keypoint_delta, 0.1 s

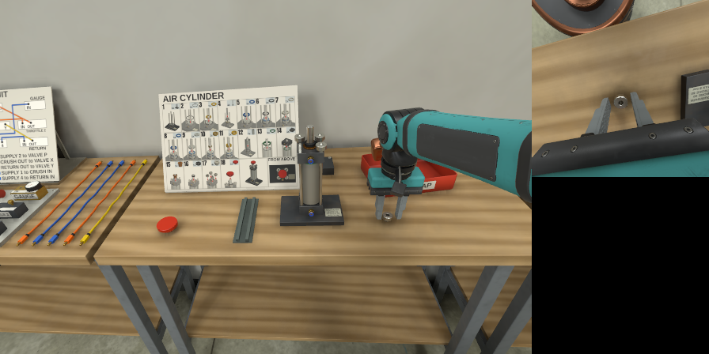R 256 513 567, 0 100 -1, -100 0 8, 36. Base. Camera 539, -5 56 83, 100 9 0

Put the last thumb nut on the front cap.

R500504500501500500501500500 B500500500
